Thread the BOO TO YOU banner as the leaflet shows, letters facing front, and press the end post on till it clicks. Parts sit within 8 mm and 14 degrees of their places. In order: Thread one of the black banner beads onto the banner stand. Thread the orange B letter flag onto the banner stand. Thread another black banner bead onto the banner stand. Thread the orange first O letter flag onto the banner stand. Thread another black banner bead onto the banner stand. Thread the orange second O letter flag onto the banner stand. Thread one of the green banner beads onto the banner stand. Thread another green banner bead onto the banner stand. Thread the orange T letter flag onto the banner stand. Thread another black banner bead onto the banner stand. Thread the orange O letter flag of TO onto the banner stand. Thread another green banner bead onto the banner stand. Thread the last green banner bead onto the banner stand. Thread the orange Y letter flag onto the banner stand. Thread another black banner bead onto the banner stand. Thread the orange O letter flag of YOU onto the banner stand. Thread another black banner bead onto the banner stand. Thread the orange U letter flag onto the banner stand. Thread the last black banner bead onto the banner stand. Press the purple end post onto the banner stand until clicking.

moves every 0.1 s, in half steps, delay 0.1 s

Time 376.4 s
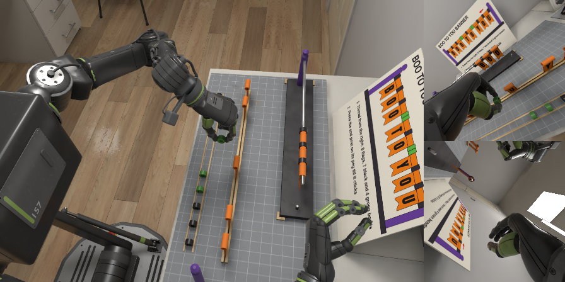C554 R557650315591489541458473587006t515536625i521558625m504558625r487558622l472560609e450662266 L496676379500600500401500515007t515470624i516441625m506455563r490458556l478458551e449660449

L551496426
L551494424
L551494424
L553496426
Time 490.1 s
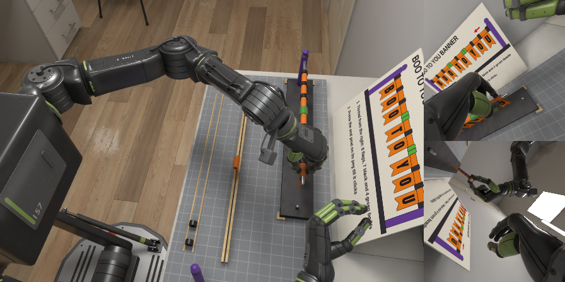C554 R557649315591488541458473587006t515536624i521558625m504558625r487558622l472560609e450662266 L542676356500600500401500515000t516464624i517446624m506455563r489457555l478458551e470642419

Lt500504500i500496500
Lt500508500i499491500m500500502r500501502l500501501
Lt500510500i499488500m500501505
Li499490501m500500505r500500505l500501504
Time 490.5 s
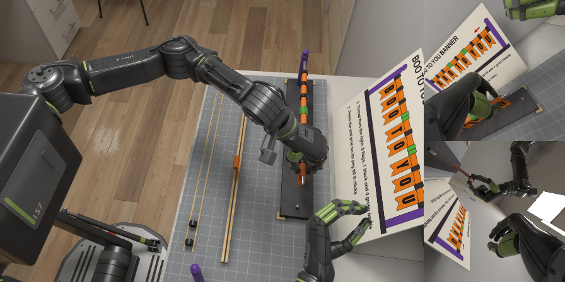C554 R557649315591488541458473587006t515536624i521558625m504558625r487558622l472560609e450662266 L542676356500600500401500515005t515469624i516441624m506455564r489458556l478459551e470642419

Lm500500506r501501504l500501504
Lm500500506r501502507l501502506
Lm500501504r500501505l500501505
L498496498m500500502r500500504
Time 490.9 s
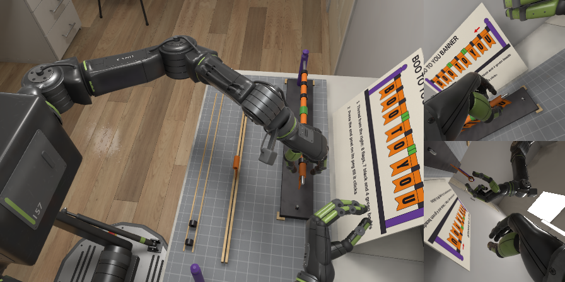C554 R557649315591488541458473587006t515536624i521558625m504558625r487558622l472560609e450662266 L542675356500600500401500515017t515476624i515431625m506456571r490459562l479461556e470642419

L498490498m500500501r500500502
L496484498m500500501
L496476500
L494468500
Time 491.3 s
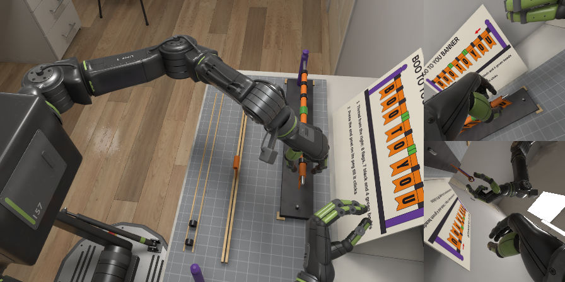C554 R557649315591488541458473587006t515536624i521558625m504558625r487558622l472560609e450662266 L542674356500600500401500515018t515476624i515431625m506456574r490460566l478461559e470641419

L486460497
L470464491
L450482486
L433496481
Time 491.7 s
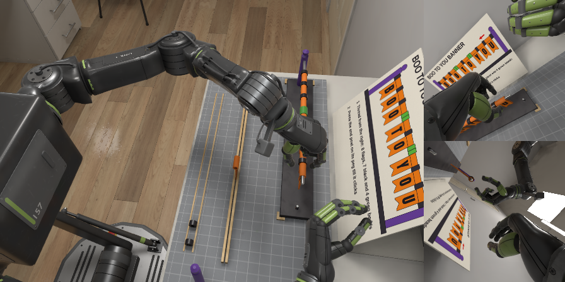C554 R557649315591488541458473587006t515536624i521558625m504558625r487558622l472560609e450662266 L539667355500600500401500515018t515476624i515431625m506456574r490460566l478461559e470638419

L423504477
L417508475
L415510473e498500508
L415510475
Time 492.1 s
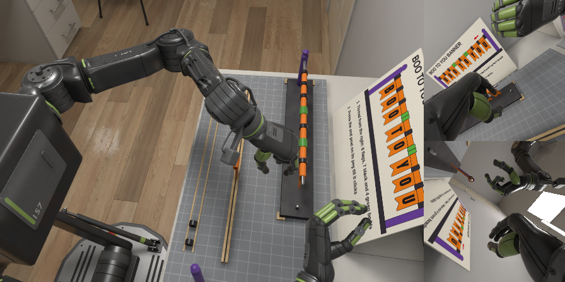C554 R557649315591488541458473587006t515536624i521558625m504558625r487558622l472560609e450662266 L523668350501600500401501515018t515476624i515431625m506456574r490460566l478461559e469639423

L415508475
L413510475
L411506473
L411506473
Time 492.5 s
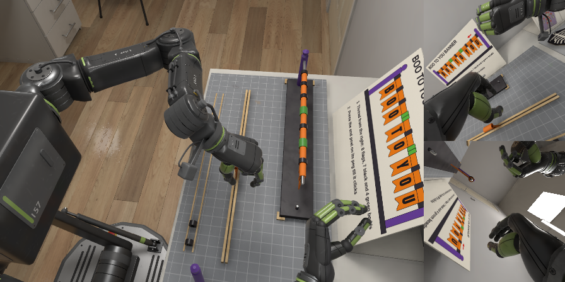C554 R557650315591488541458473587006t515536624i521558625m504558625r487558622l472560609e450661266 L504670345501600500401501515018t515476624i515431625m506456574r490460566l478461559e468640424

L411508475e509496476
L415516475e509488474
L425532477e509490474
L437550482
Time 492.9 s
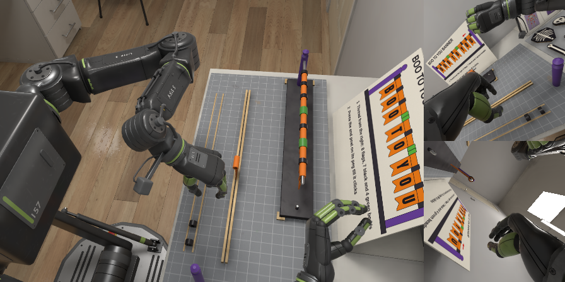C554 R557649315591488541458473587006t515536624i521558625m504558625r487558622l472560609e450661266 L485673340501600500401501515018t515476624i515431625m506456574r490460566l478461559e470639419

L456564486e505528478
L476572491
L488568496
L494562498
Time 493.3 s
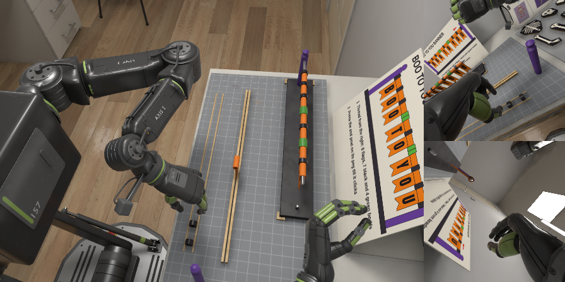C554 R557650315591488541458473587006t515536624i521558625m504558625r487558622l472560609e450661266 L475686337500600500401500515018t515476624i515431625m506456574r490460566l478461559e471644414

L498552498
L498542500
L498532500e498514502
L498524500
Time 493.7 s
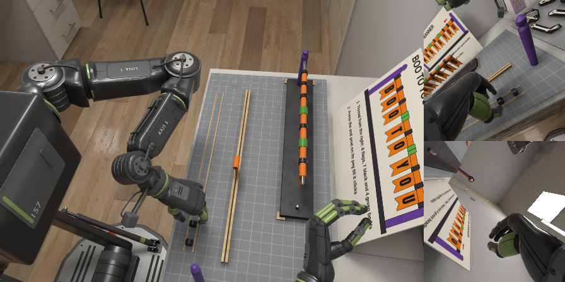C554 R557649315591488541458473587006t515536624i521558625m504558625r487558622l472560609e450661266 L475699336500600500401500515018t515476624i515431625m506456574r490460566l478461559e470651414

L498512500
L498504500
hold
hold
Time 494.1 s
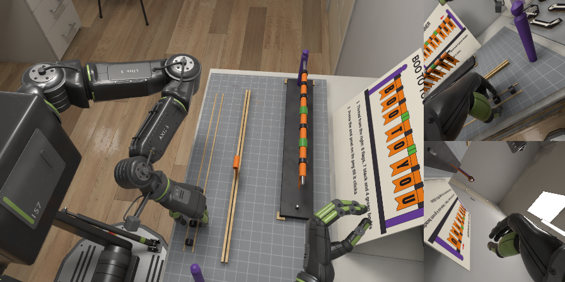C554 R557649315591488541458473587006t515536624i521558625m504558625r487558622l472560609e450662266 L475702336500600500401500515018t515476624i515431625m506456574r490460566l478461559e470653414

Lt500498501i500504500
Lt500496501i500505500
Lt500496500i500505500
Lt500494500i500505500
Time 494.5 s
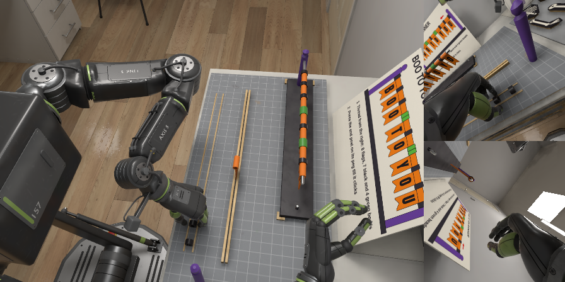C554 R557649315591488541458473587006t515536624i521558625m504558625r487558622l472560609e450662266 L475703336500600500401500515013t515474625i515435626m506456574r490460566l478461559e470653414

Lt499495500i500505500
Lt499496500i500506500
hold
Lt501495498i501505498r500500499
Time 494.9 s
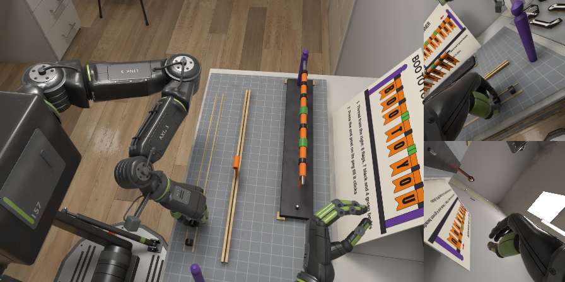C554 R557649315591488541458473587006t515536624i521558625m504558625r487558622l472560609e450662266 L475702336500600500401500515007t515470625i515439626m506456574r490460566l478461559e470653414

Lt502491497i502509496m500500498r500500497l501500498
Lt502488496i502512495m500500497
Lm500500497r500500497l501500497
Lt501489497i502511497m500500497r500500497
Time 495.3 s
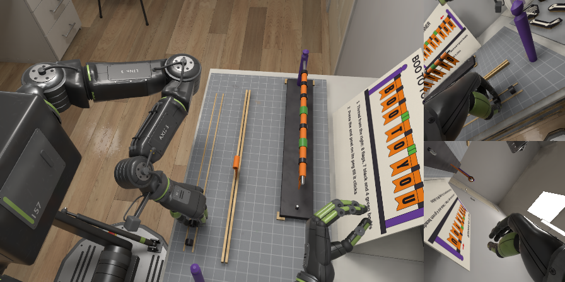C554 R557649315591488541458473587006t515536624i521558625m504558625r487558622l472560609e450662266 L475702336500600500401500515005t515468624i516440625m507456572r490460563l479461557e470653414

Lm500500497r500500497l500500498
Lm500500497r500500497l500500498
L498494500
L498488500m500500497r500499497l500499498
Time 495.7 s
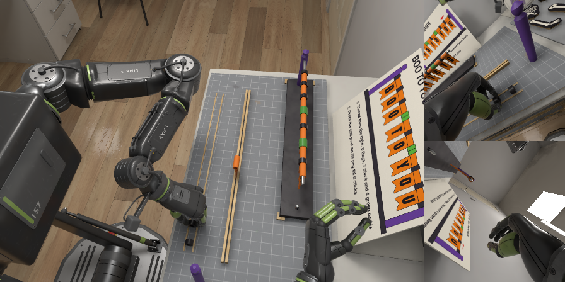C554 R557649315591488541458473587006t515536624i521558625m504558625r487558622l472560609e450662266 L475702336500600500401500515005t515468624i516440626m507456568r490460560l479461555e470653414

L498478500
L498470500m500500497l500499498
L498462500m500500497r500499498l500499498
L500452500
